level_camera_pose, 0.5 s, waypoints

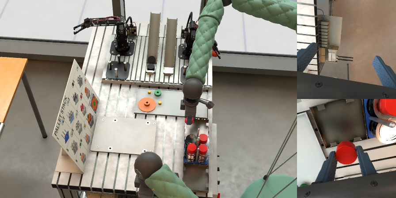R 182 1520 1114, 0 100 0, -10 0 -100, 38. L -3 1325 636, 0 100 0, -20 0 -98, 110. Base. Camera 1601, 0 78 63, 100 0 0
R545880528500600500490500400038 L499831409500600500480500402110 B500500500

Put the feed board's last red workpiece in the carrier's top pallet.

R547879505500600500490500400029
